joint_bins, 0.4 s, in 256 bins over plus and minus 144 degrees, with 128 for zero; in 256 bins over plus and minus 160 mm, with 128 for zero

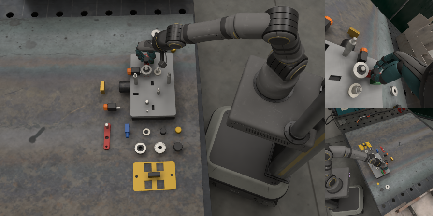R joints -57 18 -46 112 -1 20 24, 518 105 81, 0 0 -100, 99 -11 0, 14, tips 13 25 104, 20 52 106, 5 52 105. Torso joints 505. Base. Camera 216 764 1215, 14 -40 -91, -93 -36 1

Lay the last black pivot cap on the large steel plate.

132 123 127 130 127 128 123 0 127 123 130 129 130 130 128 130 130 128 128 128 128
